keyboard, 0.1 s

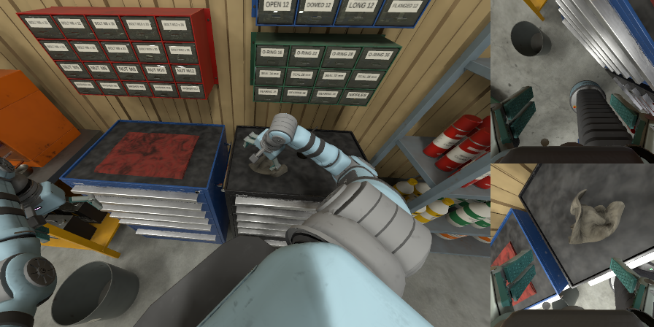R 56 461 438, -17 89 43, 69 42 -59, 120. L -506 480 190, 0 100 0, 76 0 65, 120. Camera 609, 0 76 65, 100 0 0

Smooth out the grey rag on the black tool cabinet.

R> d7 f2 s2 k1 e2 l1
